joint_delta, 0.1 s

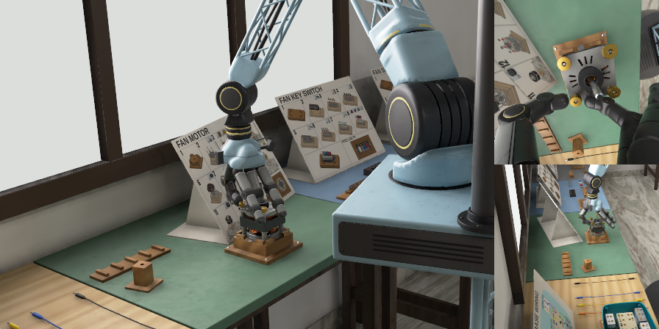R joints 48 40 27 119 -36 29 -140, 566 -245 919, 0 0 -100, -83 55 0, 25, tips 0 -25 158, 30 124 157, 0 23 160, -30 125 157. Torso joints 581. Base. Camera -184 1257 1524, 42 -86 -29, -90 -42 -6

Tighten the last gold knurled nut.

R500500500500501499502500t500500500i500500500m500500500r500500500 B500500500
